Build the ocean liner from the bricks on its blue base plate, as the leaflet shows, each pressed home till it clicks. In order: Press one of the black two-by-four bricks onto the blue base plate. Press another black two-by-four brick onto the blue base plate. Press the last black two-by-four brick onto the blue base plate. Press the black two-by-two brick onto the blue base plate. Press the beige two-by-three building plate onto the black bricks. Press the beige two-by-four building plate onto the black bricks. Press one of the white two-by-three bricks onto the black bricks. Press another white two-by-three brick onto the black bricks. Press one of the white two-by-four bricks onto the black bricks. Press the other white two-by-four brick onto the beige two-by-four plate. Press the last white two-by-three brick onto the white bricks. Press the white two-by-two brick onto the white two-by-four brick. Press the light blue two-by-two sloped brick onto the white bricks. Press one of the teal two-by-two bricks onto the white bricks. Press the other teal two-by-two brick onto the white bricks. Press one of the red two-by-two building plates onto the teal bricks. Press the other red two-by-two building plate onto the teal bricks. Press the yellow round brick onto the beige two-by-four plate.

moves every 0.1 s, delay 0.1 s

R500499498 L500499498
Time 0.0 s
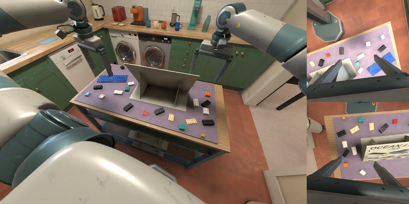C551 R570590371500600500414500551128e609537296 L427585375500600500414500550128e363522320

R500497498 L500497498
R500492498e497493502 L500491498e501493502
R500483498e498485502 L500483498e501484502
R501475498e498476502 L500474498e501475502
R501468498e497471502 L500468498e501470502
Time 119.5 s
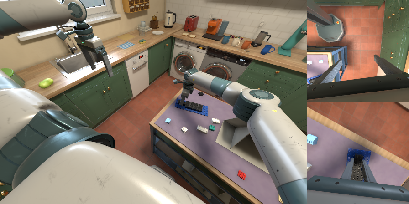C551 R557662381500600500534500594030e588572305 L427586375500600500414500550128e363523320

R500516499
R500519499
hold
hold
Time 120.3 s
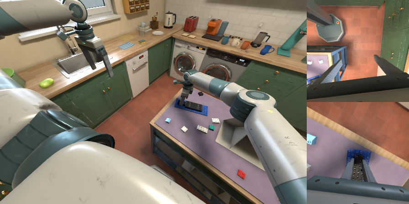C551 R557663382500600500534500594030e587573306 L428586376500600500414500550128e363523322

R500498499
R500496499
hold
hold
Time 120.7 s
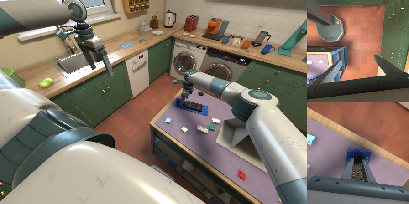C551 R556663381499600500534500594030e588572305 L427586375500600500414500550128e363523320

hold
hold
hold
hold
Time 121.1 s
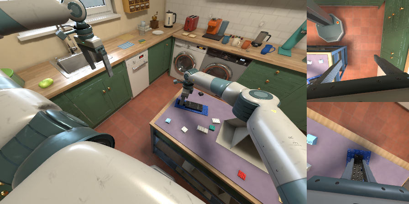C551 R556662381499600500534500594030e588572305 L427586375500600500414500550128e363523320

R500498498
R500499498
R500500498
hold
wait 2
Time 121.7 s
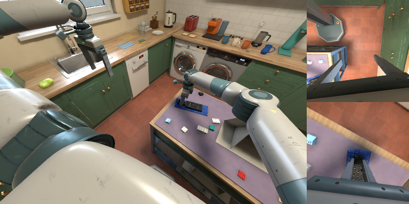C551 R556663381499600500534501594030e588572305 L427586375500600500414500550128e363523320

R501499498500500500515
hold
hold
R500499498
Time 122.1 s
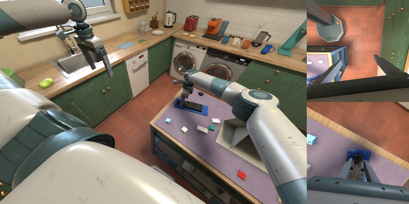C551 R557663381499600500534501594045e588572305 L427586375500600500414500550128e363523320

hold
R500496499
R500490499
R500474499
R500462498
R500465498
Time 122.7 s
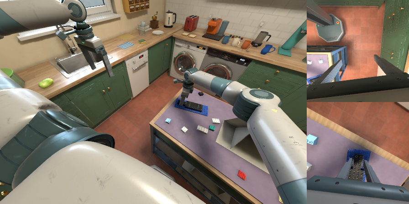C551 R556660381499600500534501594045e588571305 L427586375500600500414500550128e363523320

hold
hold
hold
R500499499
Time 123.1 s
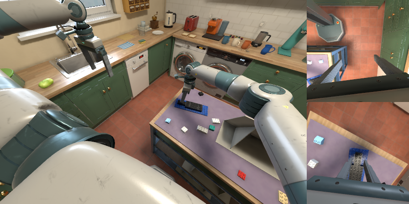C551 R556651381499600500534500594045e591566305 L427586375500600500414500550128e363523320

R501499498
R502499497 B500500501
R505499496500501500500 B500501503
R508499494 B501502505
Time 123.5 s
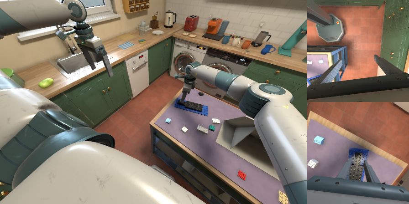C551 R556651381499600500534501594045e591566305 L427586375500600500414500550128e363523320

R511499492500502500500 B501503507
R515499490500502500500 B502504509
R519499488500503500500 B502505511
R522498486500503500500 B502505513
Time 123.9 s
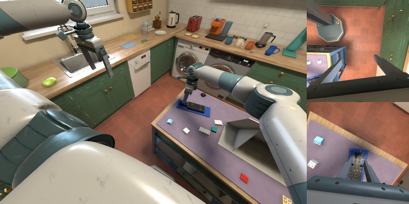C551 R560652379499600500536501593045e595565303 L427586375500600500414500550128e363523320

R524499484500504500500 B502506516
R526498481500504500500 B502506517
R529499479500504500500 B503507518
R531499478500504500500 B503508520
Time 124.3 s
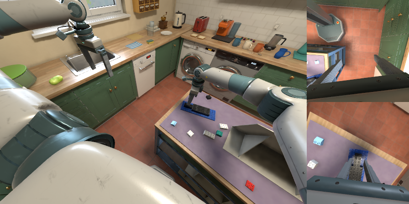C551 R569651374499600500540500592045e604564298 L427586375500600500414500550128e363523320

R533499476500505500500 B503509522
R534499475500506500500 B503509523
R535498472500506500500 B504509523
R537499471500506500500 B504509524
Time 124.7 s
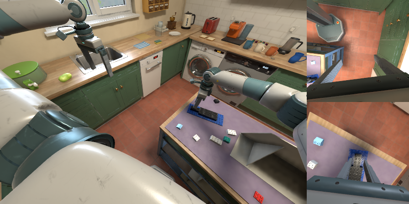C551 R580651366500600500545500589045e616563291 L427586375500600500414500550128e364523320

R537499469500506500500 B503509524
R537500468499506500500 B503510525
R536499467499506500500 B504510525
R536499467499506500500 B504510526
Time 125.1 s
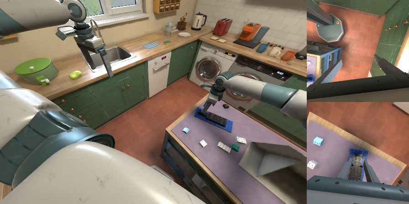C551 R592651357500600500552500586045e628562281 L427586375500600500414500550128e363523321

R535499467500506500500 B504510525
R535499466500506500500 B503510525
R533499466500506500500 B503509524
R532499466500505501500e523495469 B503509524
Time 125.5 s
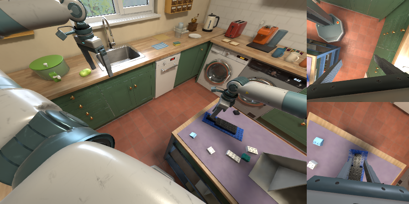C551 R604651346500600500558500582045e638561270 L427586375500600500414500550128e364523320

R530499467500505501500 B504509523
R528499469499505500500 B503508522
R526500470499505500500 B503507520
R524499471500505500500 B503507518
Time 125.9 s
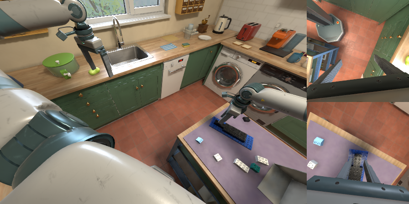C551 R614652335500600500562500578045e646560259 L427586375500600500414500550128e363523321

R523499472500504500500 B503507517
R520499475500504500500 B502506516
R517499478500503500500 B502505514
R514499481500503500500 B502505512
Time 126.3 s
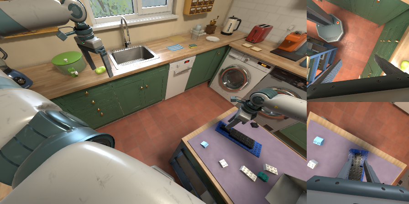C551 R621652327500600500566500575045e651560250 L427586375500600500414500550128e363523320

R512500483 B502504510
R509500487500502500500 B501503508
R508500489500502500500 B501502505
R505499492 B500502503
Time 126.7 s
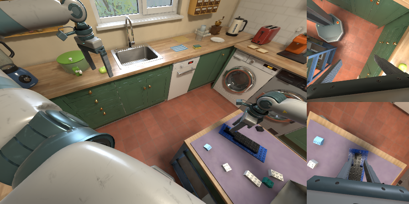C551 R625652322500600500568500573045e653559244 L427586375500600500414500550128e363523320

hold
hold
hold
hold
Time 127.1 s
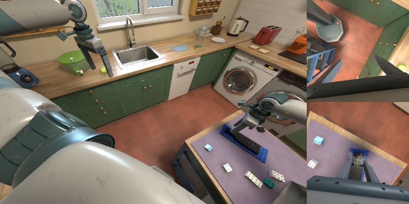C551 R626652320500600500569500572045e654559243 L427586376500600500414500550128e362523320

R510500499500497500500
R520500500500493500500
R535501501500489500500
R545502502500486500500
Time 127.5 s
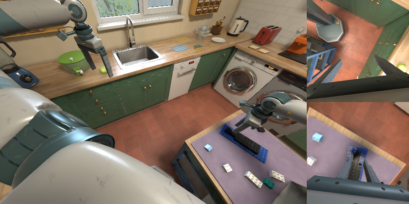C551 R630652321500600500566500575045e654559243 L427586376500600500414500550128e362523320

R552502504500484500500
R555502505501483500500
R556501505501482500500
R556501504501482499500
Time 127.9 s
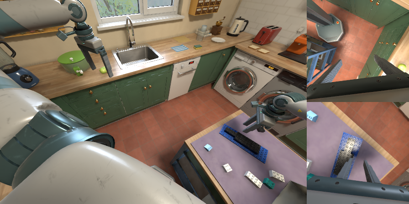C551 R647653323499600500550500586045e654560241 L427586376500600500414500550128e362523320

R555502503500482499500
R555502503500483499500
R555503504500483499500
R554502504500483499500
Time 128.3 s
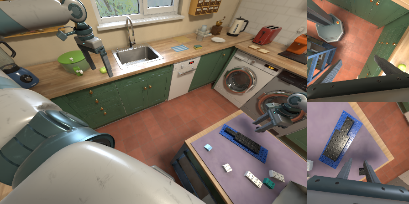C551 R666654324499600500531500595045e654562243 L427586376500600500414500550128e362523320

R545502503500486499500
R534501502500489499500
R520500501501494499500
hold
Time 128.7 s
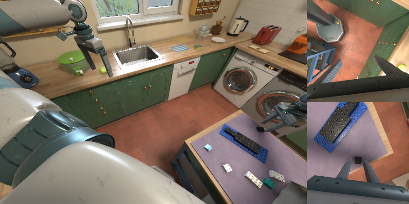C551 R681655326499600500516501599045e651564249 L427586375500600500414500550128e362523320

hold
hold
hold
hold
hold
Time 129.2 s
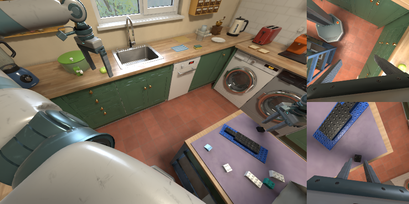C551 R682655326500600500515500599045e651565249 L427586375500600500414500550128e362523320

R499499500
hold
R499500500
hold
R499500499
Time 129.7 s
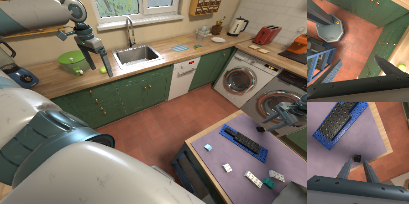C551 R682655326500600500515500599045e650565250 L427586375500600500414500550128e362523320

hold
hold
R500504498e499508503
R500510497
R500517497
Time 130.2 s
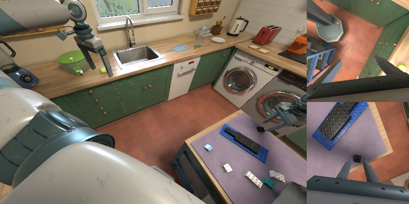C551 R682655326500600500515500599045e650564250 L427585375500600500414500550128e362522320

R500520498
R499520498
R499517498
R499510499
